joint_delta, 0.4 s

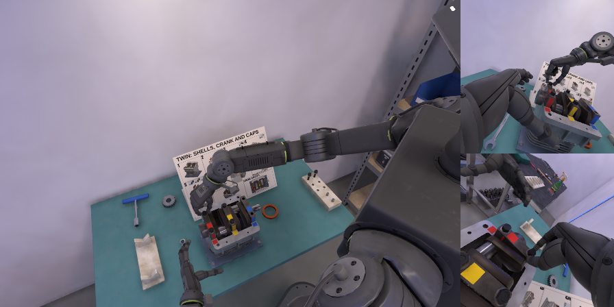R joints 48 4 -64 62 60 -53 -29, 528 102 226, 0 0 -100, 30 95 0, 8, tips 15 26 105, 13 54 106, 6 37 59, -8 35 52, -18 34 47. L joints 36 62 -97 89 56 43 66, 417 206 226, 13 -92 -36, -98 -7 -20, 81, tips 12 25 95, 18 -104 95, 3 -104 96, -10 -104 93, -24 -101 75. Torso joints 938. Base. Camera 137 363 976, 48 -50 -72, -75 -66 -4

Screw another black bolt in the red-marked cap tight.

R500500500500500500500493t488505500i512495500m500500499r500500499l500500500 Lt501501499i500500500m500499500l500500501
